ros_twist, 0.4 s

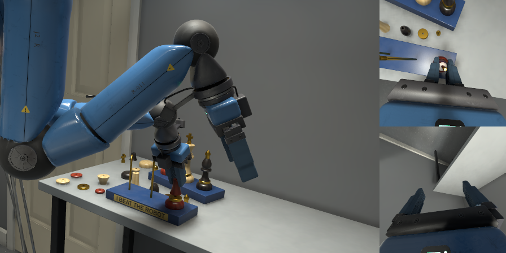R 375 -358 281, 41 -20 -89, 49 87 3, 94. L 499 7 110, 43 19 -88, 41 -91 0, 20. Base. Camera -95 -835 467, 58 79 -19, 81 -57 10

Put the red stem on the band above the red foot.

right_twist: {linear: {x: 0.000, y: 0.000, z: 0.000}, angular: {x: 0.00, y: 0.00, z: 0.00}}
right_gripper: {position: 0.094}
left_twist: {linear: {x: 0.001, y: 0.001, z: -0.022}, angular: {x: 0.01, y: 0.00, z: 0.00}}
left_gripper: {position: 0.033}
cmd_vel: {linear: {x: 0.000, y: 0.000}, angular: {z: 0.000}}
